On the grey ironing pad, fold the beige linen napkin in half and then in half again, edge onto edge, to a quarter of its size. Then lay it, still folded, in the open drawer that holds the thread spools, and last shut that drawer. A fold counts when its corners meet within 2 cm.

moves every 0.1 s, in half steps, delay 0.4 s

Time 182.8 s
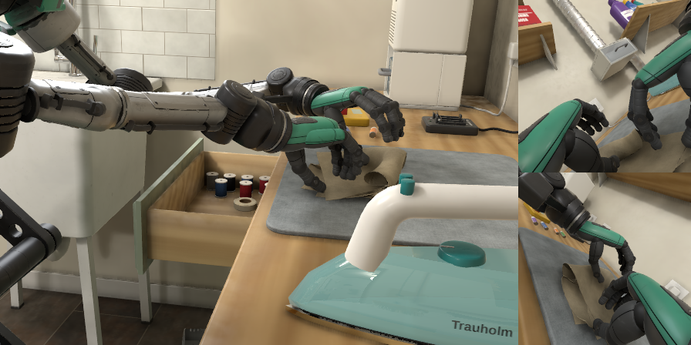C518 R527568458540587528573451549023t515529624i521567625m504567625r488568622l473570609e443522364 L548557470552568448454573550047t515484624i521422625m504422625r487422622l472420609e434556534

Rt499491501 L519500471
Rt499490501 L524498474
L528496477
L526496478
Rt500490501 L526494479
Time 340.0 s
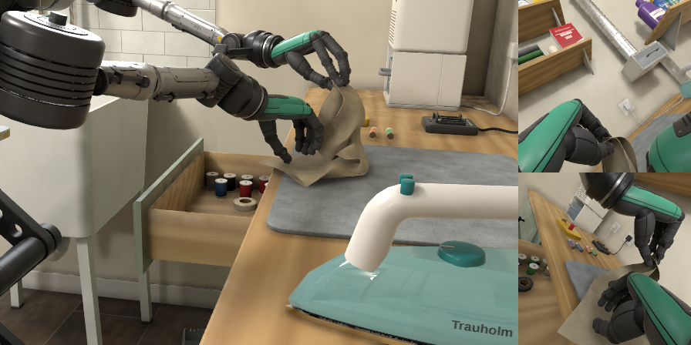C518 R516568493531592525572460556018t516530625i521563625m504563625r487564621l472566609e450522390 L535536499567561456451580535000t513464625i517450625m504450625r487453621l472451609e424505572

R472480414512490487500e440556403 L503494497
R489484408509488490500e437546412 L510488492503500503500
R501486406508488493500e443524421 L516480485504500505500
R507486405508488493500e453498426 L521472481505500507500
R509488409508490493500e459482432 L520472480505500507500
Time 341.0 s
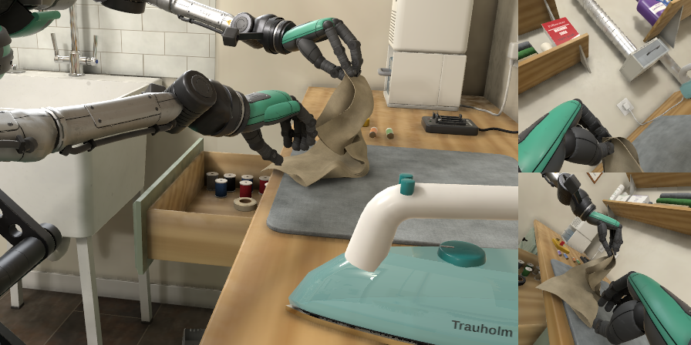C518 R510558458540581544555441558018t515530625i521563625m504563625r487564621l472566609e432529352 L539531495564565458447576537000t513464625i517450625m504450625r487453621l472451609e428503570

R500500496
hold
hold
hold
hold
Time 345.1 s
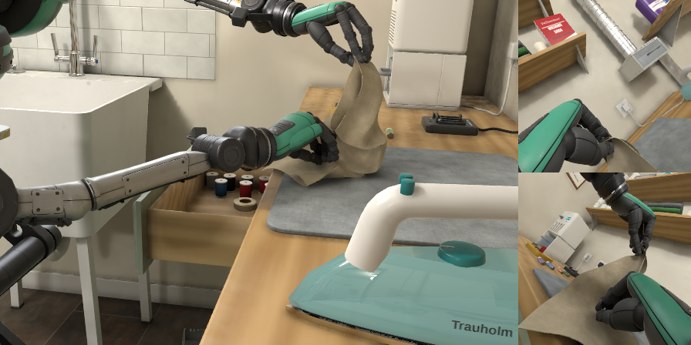C518 R526566486560562551548422539000t515543625i521554627m504550626r487550622l472551610e422560397 L542524492561568460444573540000t513464625i517450625m504450625r487453621l472451609e432496568

Rt503524490
hold
hold
hold
hold
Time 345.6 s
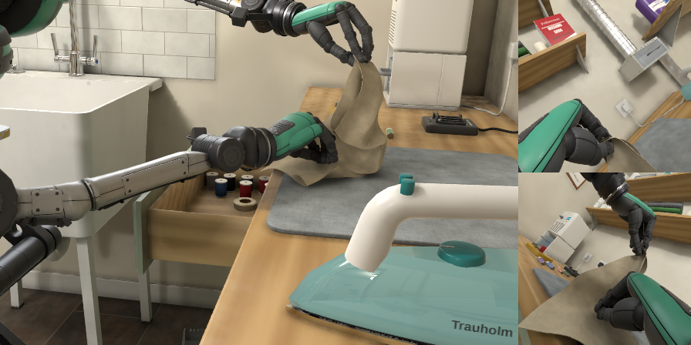C518 R526566486560562551548422539000t514546625i523550626m503547626r487547622l472549610e422560397 L542524492561568460444573540000t513464625i517450625m504450625r487453621l472451609e433496568

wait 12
Le500510500
hold
Le495516504
hold
L497498499
L499494498499500498500e496512501
Le498520501
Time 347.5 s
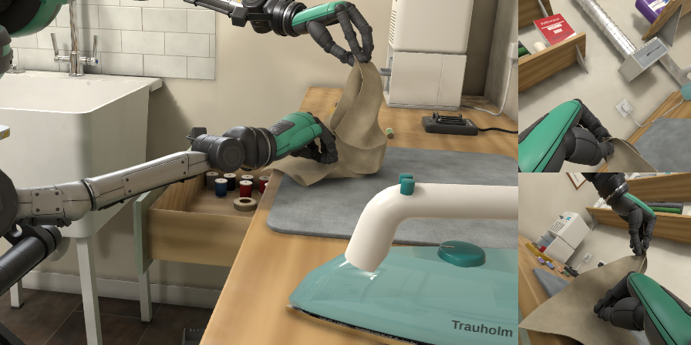C518 R526566486560562551548422539000t514548624i524550625m503547626r487547622l472549610e422560397 L542524492561569460444573540000t513464625i517450625m504450625r487453621l472451609e432497568

L498500501
hold
Le496516501
hold
L500500500497500499500
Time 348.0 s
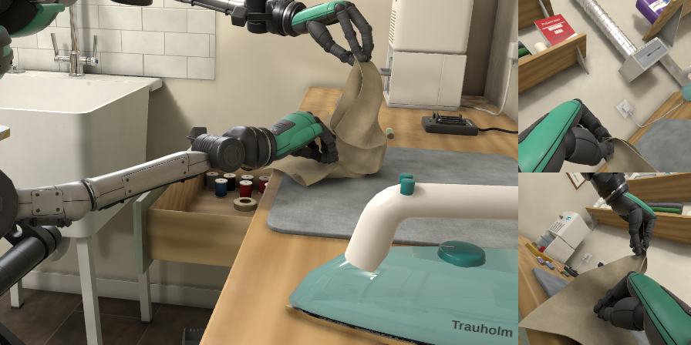C518 R526566486560562551548422539000t514548624i524550625m503547626r487547622l472549610e422560397 L542524492561568460444573539000t513464625i517450625m504450625r487453621l472451609e432500568

hold
R501500497 L500510504497502497500
R502500495 L498522511495502493500
R504502492500502500500 L496536517495502491500
R502502493 L494536519493502492500
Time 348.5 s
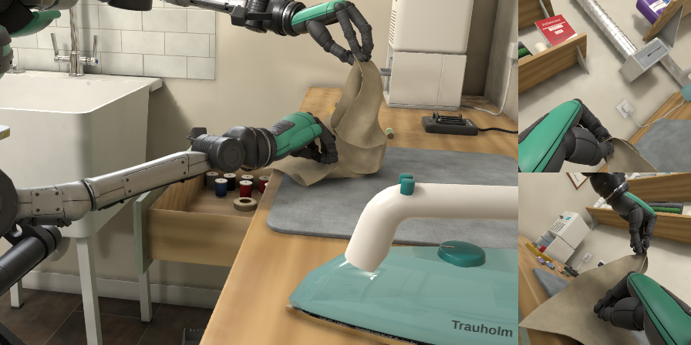C518 R526566486560562551548422539000t514548624i524550625m503547626r487547622l472549610e422560397 L542524492561568460444573539000t513464625i517450625m504450625r487453621l472451609e431503569

R499502492 L491536521492500490500
R498500488 L482536522492500490500e463566499
R497500486 L474538521491500488500e458564497
R498500488 L468532518491502488500e456558495
R498500488 L464532518492500490500e454550496
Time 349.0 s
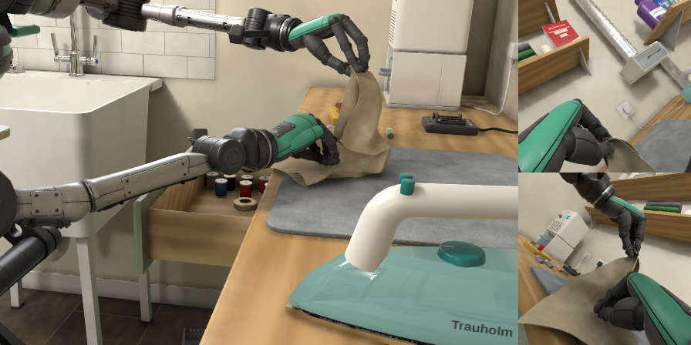C518 R527567485560562550549422539000t514548624i524550625m503547626r487547622l472549610e422560396 L541530494564564456449577538000t513464625i517450625m504450625r487453621l472451609e428515569

R498500490 L466524513493500492500e460538496
R499500492 L473518508e469528497
L486510503499500496500e484516497
Le496506500
hold
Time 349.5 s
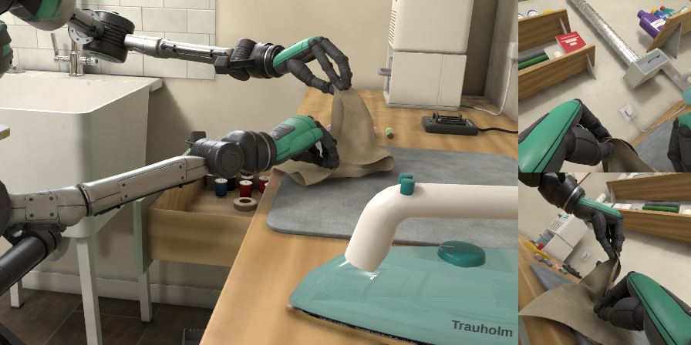C518 R526567482560562550549422539000t514548624i524550625m503547626r487547622l472549610e422560393 L535539499568555452457584533000t513464625i517450625m504450625r487453621l472451609e417530568

hold
hold
hold
hold
L499498498
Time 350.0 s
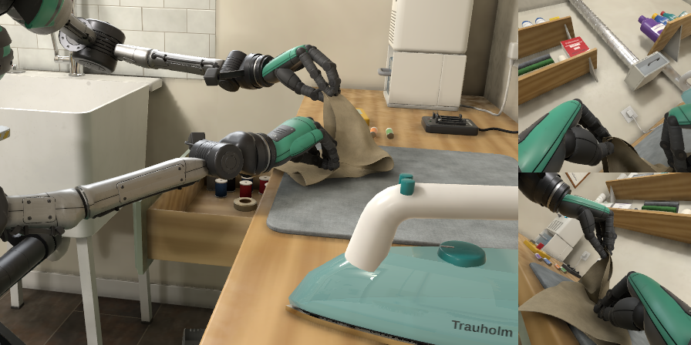C518 R526567481560562550549422539000t514548624i524550625m503547626r487547622l472549610e422561393 L532542499570552451459586532000t513464625i517450625m504450625r487453621l472451609e413534568

hold
hold
hold
hold
L500500500
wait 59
R493498492 L500498500
R488496485t503516493i496491496m501498497r500503500l499503500 L499496498
R485496482t502498499i498502499m500509500r500508500l498514501 L499494498
R485494484t501482500i499516500m499520501r499517500l499519501 L499494498500502500500
R487494483499500498500t502479500i500519500m499519500r500519500l501518499 L501494497
R491494482501500497500t501481501i499512499m501513500 L501494497
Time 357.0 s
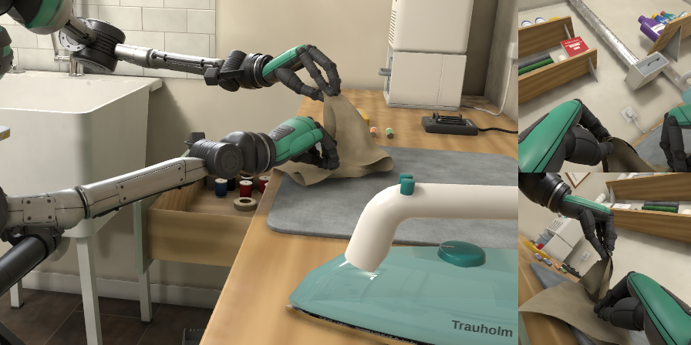C518 R526567480560562550549422539000t514548624i524550625m503547626r487547622l472549610e421561392 L532542499570552451459586532000t513464625i517450625m504450625r487453621l472451609e413534568

R499492485504500494500t500490500i499508499r501507500l501505499 L499494498
R507490489507500491500t500494500 L499492498
R510488492509500490500t499495500r500501500 L501494497
R509490495507500491500t499498500 L501494497
R506494498504500494500
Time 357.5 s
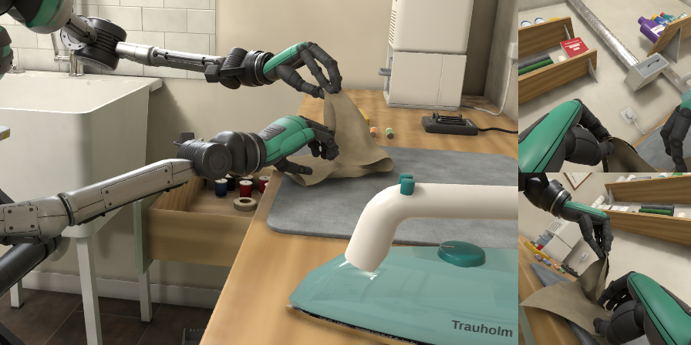C518 R522566476561561550548421539023t515529624i522566626m503568625r487568622l472570609e418563388 L532540499569552450459586532000t513464625i517450625m504450625r487453621l472451609e414533568

R502496499t500501500
hold
hold
hold
hold
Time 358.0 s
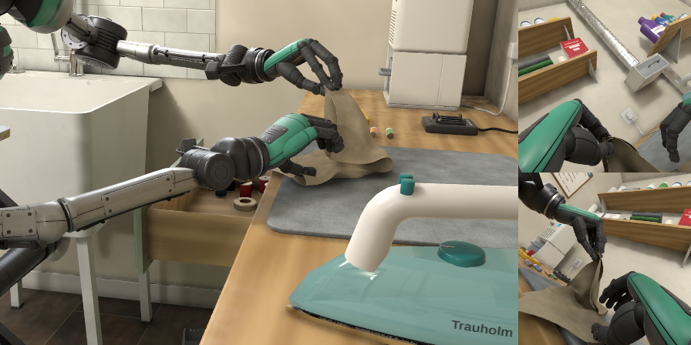C518 R524563474565554554542416534032t515523624i521570625m504570626r488570622l472572609e418562386 L532539498569552450459586532000t513464625i517450625m504450625r487453621l472451609e414532568

R501498502t500502500m500499500r500496500l500496500 L499494498
R501494502t501509498i500497499m500497499r500494500l500495500 L499488496
R503492501t500503499i500499500m500499499r500497500l500498500 L500484496
R503494501t501509498i500496499m500497499r500497500l501497500 L500484494
R506498504t500496501i500500501m500501500r500503500l501503500 L500486494
R509500507i500501501m500501501 L499488496
R515498511 L499492498
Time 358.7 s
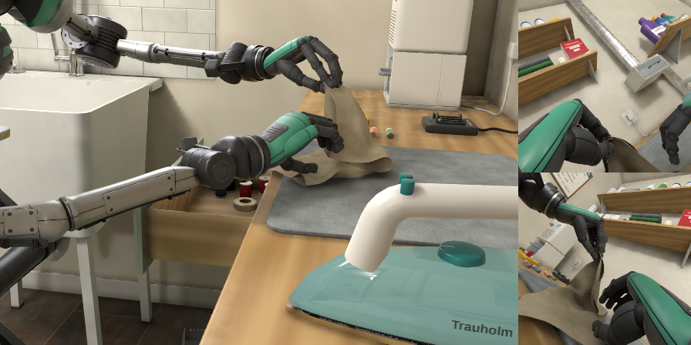C518 R525563474565554554542416534027t515527624i521569625m504568625r488567622l472569609e419562387 L532538498569552450460586532000t513464625i517450625m504450625r487453621l472451609e415532568

R518498513
R520500514
R520500514
R518498513
R515500511
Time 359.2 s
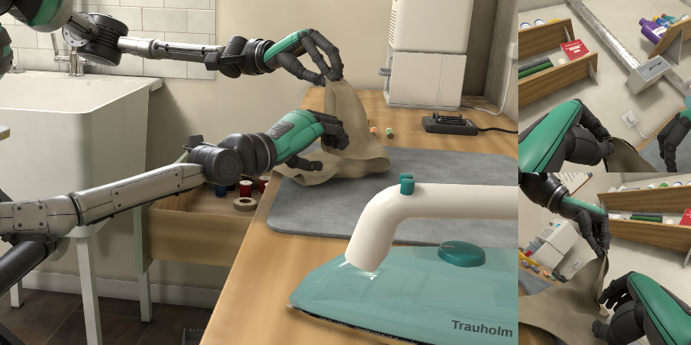C518 R527562476565554554542416534027t515526624i521568626m504568625r487568622l473571609e421561388 L532535497569552450459586532000t513464625i517450625m504450625r487453621l472451609e415531569

R512500508
R508500505
hold
hold
hold
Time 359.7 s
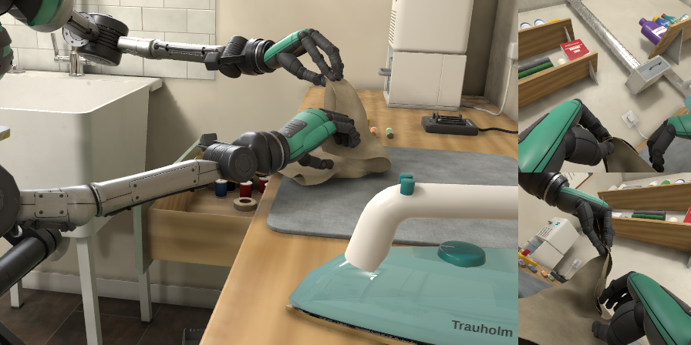C518 R532562479565554554542416534028t515526624i521568626m504568626r487569622l473571609e425558392 L532535497569552450459586532000t513464625i517450625m504450625r487453621l472451609e415531569

R500500500
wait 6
R498498501i500499500m500499500r500499500
R497498503t500505500i500494500m500494500r500495500l500495500
R496498506
R494498507i500494500m500494500r500495500l500495500
R494496507t500503501i500494500m500494500r500495500l500495500
R495498504t500503501i500494500m500494500r500495500l500495500
Rt500504500i500494500m500494500r500494500l500495500
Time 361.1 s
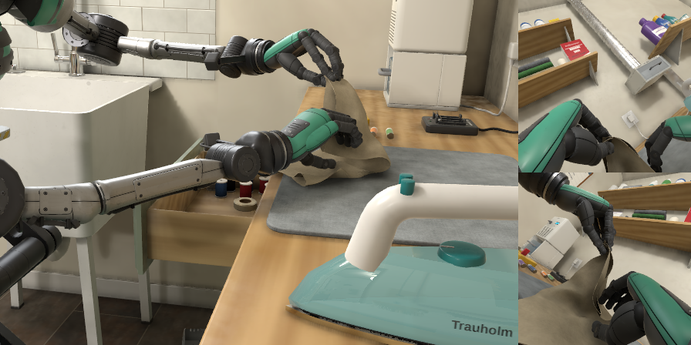C518 R533562480565554554542416534025t515526624i521566626m504566626r487567622l473570609e426558393 L532535497569552450459586532000t513464625i517450625m504450625r487453621l472451609e415531569

Rt499506500i500494500m500494500r500494500l500495500
Rt499506499i500494499m500494499r500494500l500495500
Rt500506500i500493499m500494500r500494500l500495500
Rt500506500i500494499m500494500r500494500l500495500
Rt500506500i500494499r500494500l500494500
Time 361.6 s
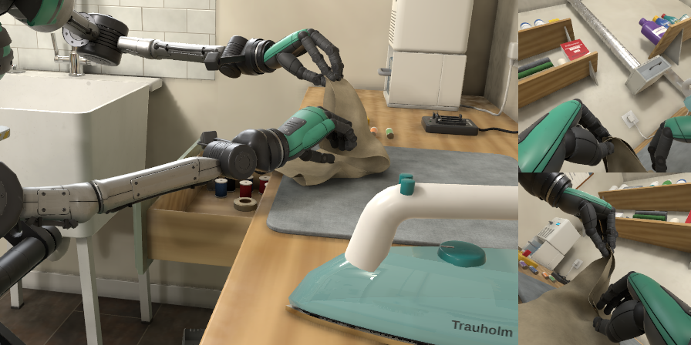C518 R531562481565554554542416534010t516532625i521557626m504557626r487559622l473562609e425558394 L532535497569552450459586532000t513464625i517450625m504450625r487453621l472451609e415531569

Rt500509499i499496499l500494500
Rt500508499
Rt501512496i499492498m500497499
Rt502518493i499488495m501496497
Rt502524491i498484494m501495497
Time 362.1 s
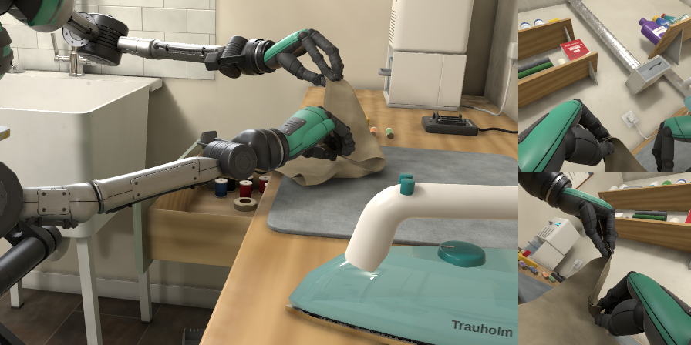C518 R531562481565554554542416534000t515537626i522552626m504547626r487549622l472553610e425558394 L532535497569552450459586532000t513464625i517450625m504450625r487453621l472451609e415531569

R500500500
hold
hold
hold
R490500512493496509500 L504500505
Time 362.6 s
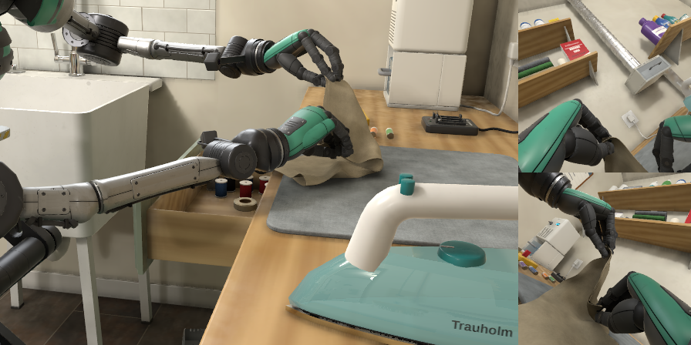C518 R531562481565554554542416534000t515540625i523553626m504546625r487547622l472548609e425558394 L532535497569552450459586532000t513464625i517451625m504450625r487453621l472451609e415531569

R479500525485490518500 L508504510
R475500531481486522500 L509506514
R475504531479486523500e543456473 L509510514
R475514529485490516500e527470488 L509508512
R475524524490496508500e505494502 L506504511
R476528522497498503500e490510512 L505502507
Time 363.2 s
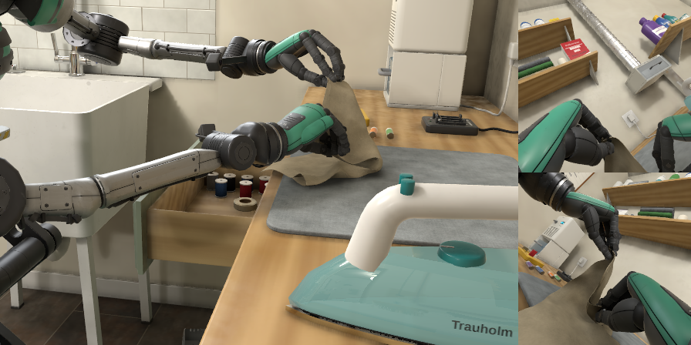C518 R529562484560560553546420539000t515541626i522553626m504546625r487547622l472548609e427557393 L533535498570552450459586532000t513464625i517451625m504450626r487453621l472451609e416530569

R480524516e487514511 L504500505
R488518509e490510508
Re495504504
Rt502519493
hold
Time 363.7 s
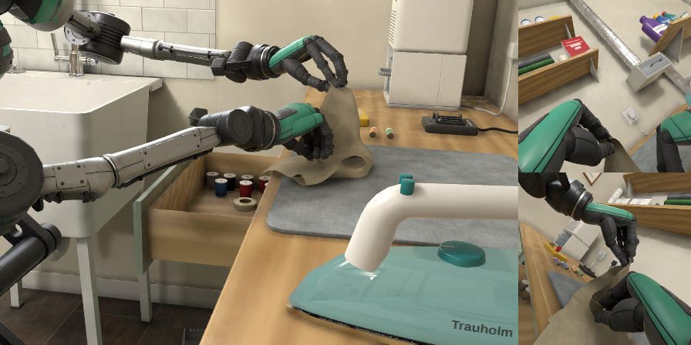C518 R523566491549572549552431551000t516540626i522555627m504545625r487547622l472548609e431552392 L534538501569552450459585532000t514465626i517451625m504450626r487453621l472451609e416530569

hold
hold
hold
hold
hold
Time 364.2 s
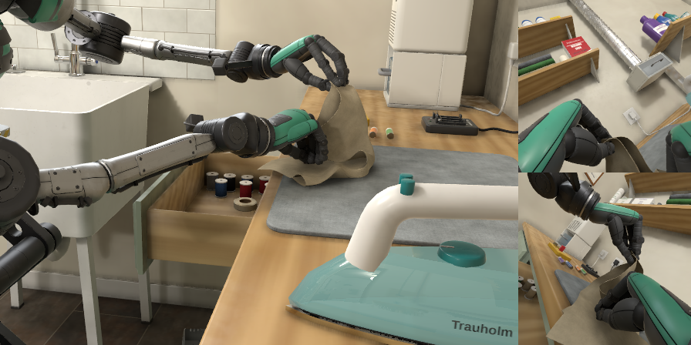C518 R521569492548572549552431551000t515544625i522551626m504545625r487547622l472548609e430553393 L535537501570552450460586532000t514465625i517451625m504451625r487453621l472451609e417530568

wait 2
R500500500
R500504500
R500506500
R499506498
R500506500
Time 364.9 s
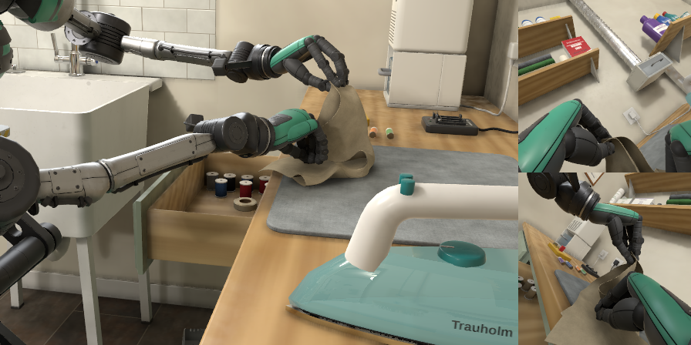C518 R521568492548572549552431551000t515544625i522551626m504545625r487547622l472548609e430553393 L535537501570552450459586532000t514465625i517451625m504451625r487453621l472451609e417530568

R500506500 L500500500
R503506501
R507506506
R510506509
R513506512
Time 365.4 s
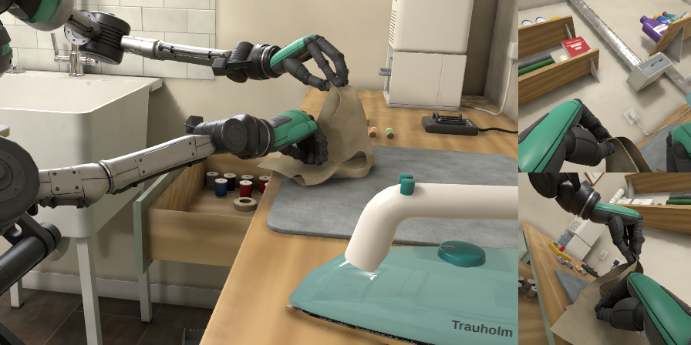C518 R521569492548572550551431551000t515545625i522551626m504546625r487547622l472548609e430554393 L535537501570552450460586532000t514465625i517451625m504451625r487453621l472451609e417530568

R513504512
R512504510
R512506510
R512504510
R510504509
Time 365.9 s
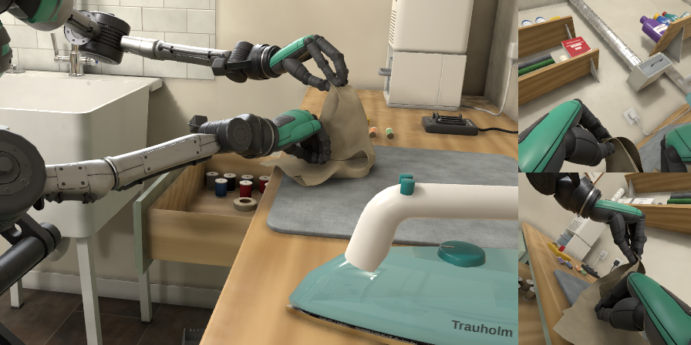C518 R523569493549572550551431551000t515545625i522551626m504546625r487547622l472548609e431552394 L535537501570552450460586532000t514465625i517451625m504451625r487453621l472451609e416530568

hold
hold
hold
hold
hold
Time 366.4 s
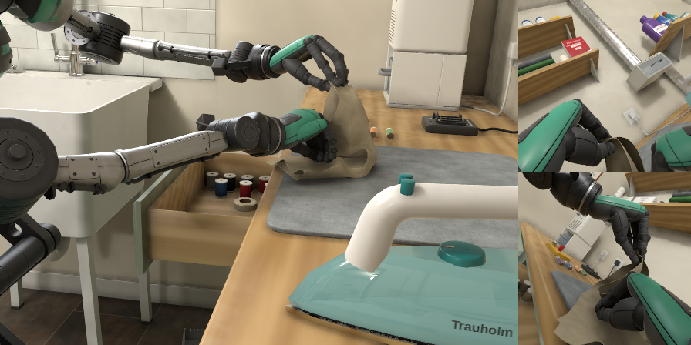C518 R526569496548572550551431551000t515545625i522551626m504546625r487547622l472548609e434550397 L535537501570552450459586532000t514465625i517451625m504451625r487453621l472451609e416530568

R503504503
R506506504
R507504508
R509504507
R509504507
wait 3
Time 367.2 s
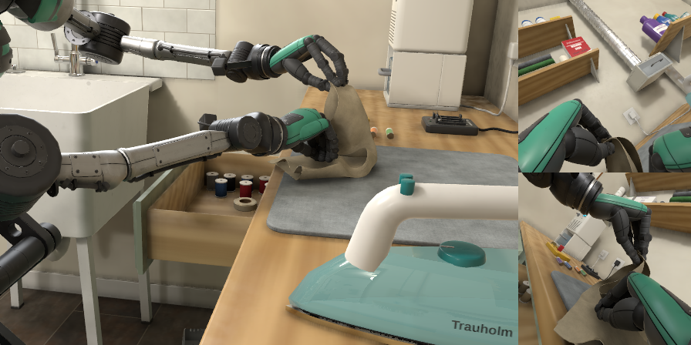C518 R527569497548572550551431551000t515545625i522551626m504546625r487547622l472548609e434549399 L535537501570552450460586532000t514465625i517451625m504451625r487453621l472451609e416530568

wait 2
R496490495
R491476486500500500500e503502473
R479474474503500497500e491512459
R471482462506500493500e476526453
R465488458508500493500e464534456
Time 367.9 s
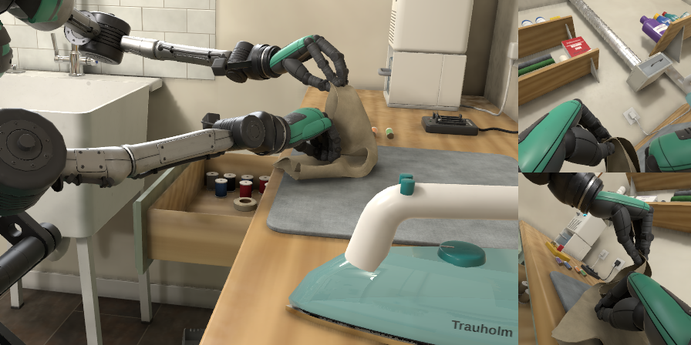C518 R528569498548572549551431551000t515545625i522551626m504546625r487547622l472548609e435548400 L535537501570552450459586532000t514465625i517451625m504451625r487453621l472451609e416530568

R465490458508500493500e461534459
R469492456507500491500e458532462
R472492455507502491500e456530467
R478492453507504491500t500499499i499499499m500505500r500504500l500503500e453528473
R482492451509506490500t500497500i499500500m499505501l500504500e455526476
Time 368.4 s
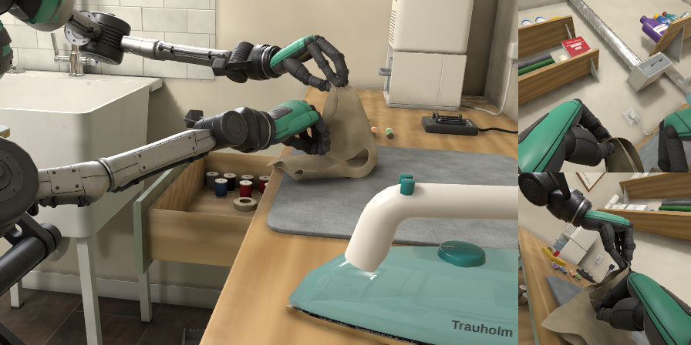C518 R521564490551568552549427548000t515545625i522551626m504546625r487547622l472548609e431553390 L535537501570552450460586532000t514465625i517451625m504451625r487453621l472451609e417530569

R487494454510506492500t499498499m499504501l500504500
R490494463508504493500t500501499
R494496479t500503499i500499500
R497498493501502497500t501504498i500498499m500500499
Rt501504499
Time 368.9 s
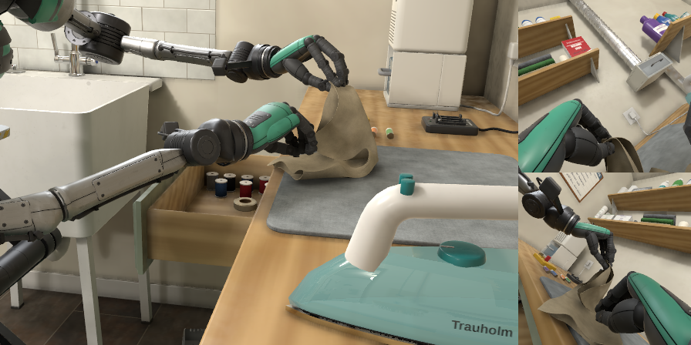C518 R515561478558560555544420541000t515541625i521551626m504550625r487550622l472551609e419561382 L535537501570552450459586532000t514465625i517451625m504451625r487453621l472451609e416530569

Rt501504499m501499500
Rt501505499i500497499m501498500
hold
Rm500499499 L502492499
Rt500504499 L508480499
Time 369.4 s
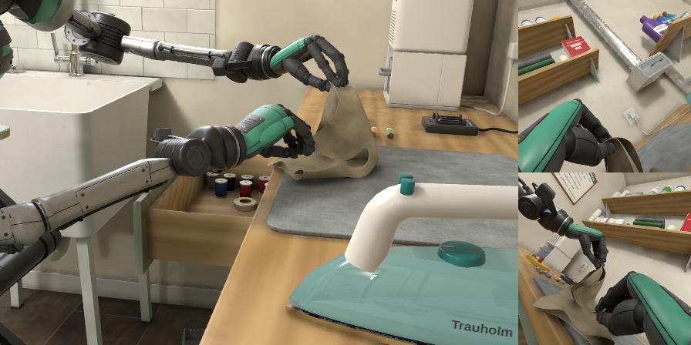C518 R514560474561556555542417537000t514542624i522552626m504551625r487550622l472553609e414563380 L535537501570552450459586532000t514465625i517451625m504451625r487453621l472451609e417530569

Ri499497499 L516474496500496500500
L524474491500490500500
L526480488500486500500
L524484491500486500500
L517490494500490500500
L509494496
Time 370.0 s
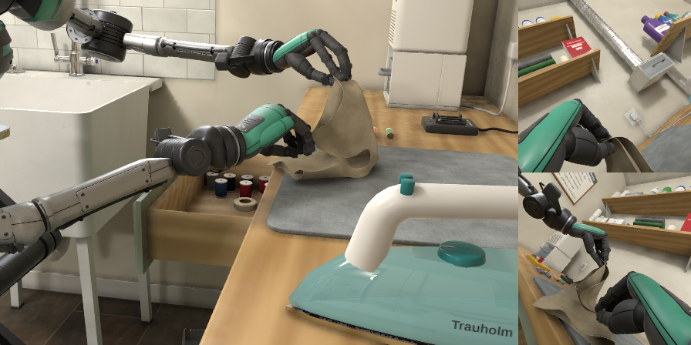C518 R514560474561556555542417537000t514543624i522552626m504551625r487550622l472553609e414563380 L536535501570552450459586532000t514465625i517451625m504451625r487453621l472451609e418529569

L502498499500498500500
hold
hold
hold
hold
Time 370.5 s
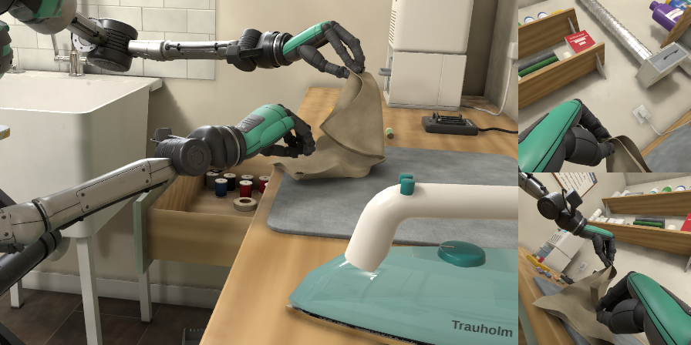C518 R514560474561556555542417537000t514543624i522552626m504551625r487550622l472553609e414563380 L542531499574552457456586528000t514465625i517451625m504451625r487453621l472451609e421533565

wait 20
Ri500497499
hold
hold
hold
hold
hold
hold
hold
hold
hold
hold
hold
hold
hold
Rt501504499
Ri499496499
hold
hold
Rt501503499i499497499m500499500
Rt501502499i500498499
hold
hold
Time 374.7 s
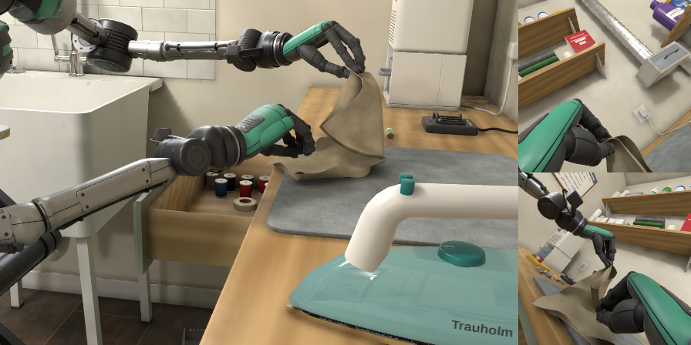C518 R514560474561556555542417537000t514543625i521551626m504551625r487550622l472553609e414563380 L542531499574552458456586527000t514465625i517451625m504451625r487453621l472451609e421533565

Rt501503499i500501500
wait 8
Rt500503499
hold
hold
hold
Ri501502500
hold
hold
hold
hold
R501498502
R507496512503500497500t501500499i501506502m500502500r500503500l500502500
R513492523508500493500t501493500i501511502m500509501r500508500l499509500
R518490530509500490500t500485500i501513501m500513501r500516501l500515500 L500500500
R518490532508500488500t500485500i500516499m500513499r500511500l500512500
R520490531510500488500i499513499m500510499r500509499l500508500
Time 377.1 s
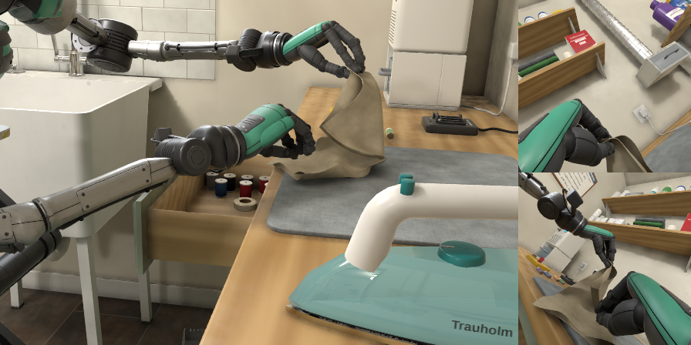C518 R515560474561556556542417537000t514541625i522549625m504550625r487551622l472553609e414563380 L542531499574552458456586527000t514465625i517451625m504451625r487453621l472451609e421533565

R520490531511500489500i499507499r500505499l500505500
R523492528508500493500
R527492526504500494500
R532494522t501501500i499499499
R531494520
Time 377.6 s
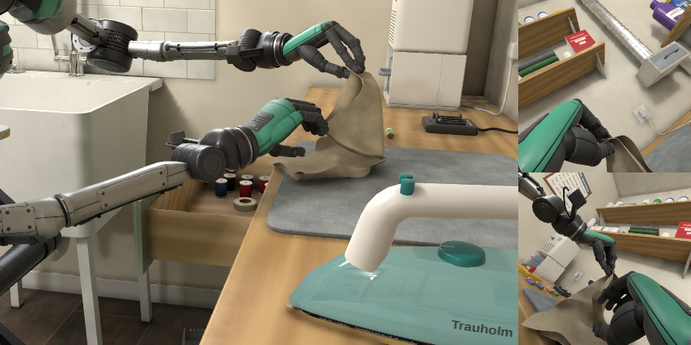C518 R520557482566545560534411530027t514525624i522569626m504567625r487566622l472569609e417563389 L542531499574552458456585527000t514465625i517451625m504451625r487453621l472451609e421533565

R527496515
R521496511
R513498506
hold
hold
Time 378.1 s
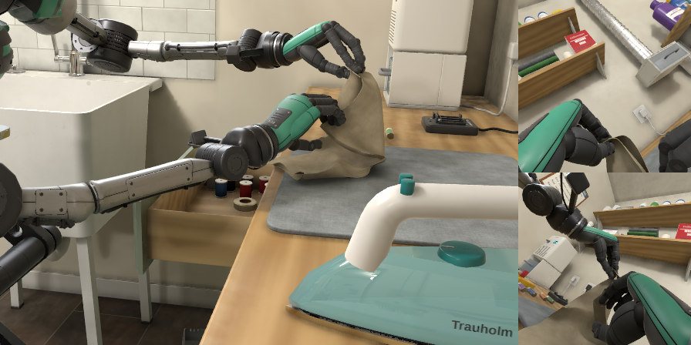C518 R527556488567541561531409527027t515525624i521568625m504568625r487569621l472571609e424559397 L542531499574552458456585527000t514465625i517451625m504451625r487453621l472451609e421533565

hold
R500498500
hold
hold
hold
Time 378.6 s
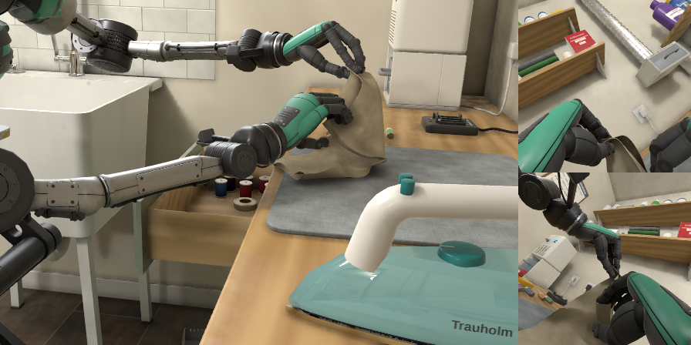C518 R530556489567541561531409527027t515526624i521568625m504568625r487569621l472571609e426557399 L542531499574552458456586527000t514465625i517451625m504451625r487453621l472451609e421533565

R503502501t500504500i500497500m500495500r500495500l501494500
R505502502
R507502502i500497500m500495500r500495500l500495500
R507504502t500503500i500497500m500495500r500495500l500494500
R507504502t500503500i500497500m500495500r500495500l500494500
R505502502t500503500i500497500m500495500r500495500l500494500
R503502501t500503500i500496500m500495500r500495500l500494500
Rt500503500m500495500r500495500l500494500
